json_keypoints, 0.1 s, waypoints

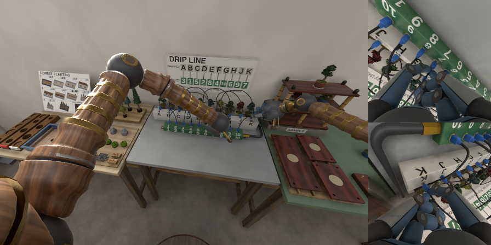R 886 -321 112, 50 50 -71, 50 50 71, 0, tips 0 33 125, 10 0 177, 0 -26 67, -12 0 178. L 786 -79 77, 71 -3 -71, -71 3 -71, 0, tips 0 -32 124, 10 -1 177, 0 27 67, -12 -1 178. Base. Camera 119 10 700, 72 12 -68, 16 -99 0
{"right": {"points": [826.0, -381.2, 197.4, 880.7, -326.2, 105.2, 890.7, -316.2, 119.3], "thumb": [0.0, 32.7, 124.8], "index": [10.3, 0.5, 177.2], "middle": [-0.1, -26.5, 67.3], "ring": [-11.5, 0.4, 177.7]}, "left": {"points": [701.3, -75.7, 162.2, 779.1, -78.5, 70.3, 793.2, -79.1, 84.4], "thumb": [0.0, -32.5, 124.4], "index": [10.0, -0.7, 177.0], "middle": [-0.1, 26.5, 67.3], "ring": [-11.6, -0.7, 177.9]}, "base": [0.0, 0.0, 0.000]}

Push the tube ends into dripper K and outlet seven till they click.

{"right": {"points": [822.8, -381.7, 178.0, 877.1, -326.9, 85.5, 887.6, -316.5, 100.2], "thumb": [0.0, 34.7, 121.5], "index": [-1.4, -0.7, 170.3], "middle": [0.9, 8.4, 26.2], "ring": [-3.2, 0.2, 173.4]}, "left": {"points": [698.6, -74.4, 141.4, 776.3, -77.1, 49.5, 790.5, -77.6, 63.7], "thumb": [0.0, -33.9, 119.5], "index": [-1.8, 1.7, 170.1], "middle": [1.0, -8.2, 26.2], "ring": [-3.1, -0.2, 173.2]}, "base": [0.4, -0.2, 0.000]}
